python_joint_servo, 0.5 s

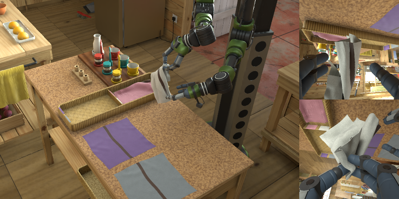R joints -68 23 81 -63 -109 -57, 433 225 298, 58 9 -81, -42 89 -19, 0, tips 0 -4 142, 12 7 145, -12 7 145. L joints 51 -19 104 68 -61 163, 411 307 200, 51 -69 -52, 82 57 5, 69, tips 0 44 145, 12 -43 146, -12 -43 146. Torso joints 806. Base. Camera 904 1535 1183, -23 -75 -61, -96 26 3
right.servo_j([-1.191, 0.405, 1.416, -1.097, -1.896, -0.991])
right.gripper.move(0.000)
right.move_thumb(0.000, -0.004, 0.142)
right.move_index(0.012, 0.007, 0.145)
right.move_middle(-0.012, 0.007, 0.145)
left.servo_j([0.898, -0.327, 1.811, 1.188, -1.072, 2.843])
left.gripper.move(0.069)
left.move_thumb(0.000, 0.044, 0.145)
left.move_index(0.012, -0.043, 0.146)
left.move_middle(-0.012, -0.043, 0.146)
torso.move(0.806)
base.move(0.000, 0.000, 0.000)

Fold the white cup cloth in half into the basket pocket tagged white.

right.move_thumb(0.000, 0.008, 0.136)
right.move_index(0.012, -0.005, 0.139)
right.move_middle(-0.012, -0.006, 0.139)
left.servo_j([0.873, -0.331, 1.805, 1.190, -1.045, 2.843])
left.gripper.move(0.070)
left.move_index(0.012, -0.042, 0.146)
